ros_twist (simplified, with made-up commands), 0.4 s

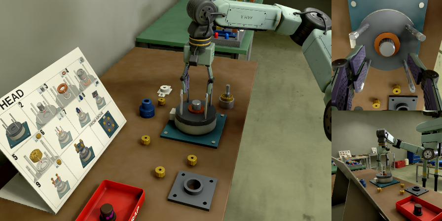R 644 -147 154, 0 0 -100, -100 -2 0, 63. Base. Camera 451 714 643, 28 -79 -55, -95 -32 -1

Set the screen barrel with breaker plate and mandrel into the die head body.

twist: {linear: {x: -0.034, y: -0.073, z: 0.115}, angular: {x: 0.00, y: 0.00, z: 0.00}}
gripper: {position: 0.077}
cmd_vel: {linear: {x: 0.000, y: 0.000}, angular: {z: 0.000}}
